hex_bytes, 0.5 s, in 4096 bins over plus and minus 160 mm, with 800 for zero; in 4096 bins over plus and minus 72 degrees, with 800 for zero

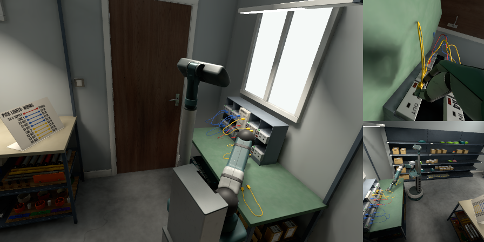R 605 830 1302, 81 46 36, -40 0 91, 4, tips 16 32 125, 16 58 126, 7 45 62. Base. Camera 918, 4 41 91, 100 -10 0

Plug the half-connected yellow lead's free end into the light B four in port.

7FC8E593F800800800FFF7F379B8277F3857832800800800800800800
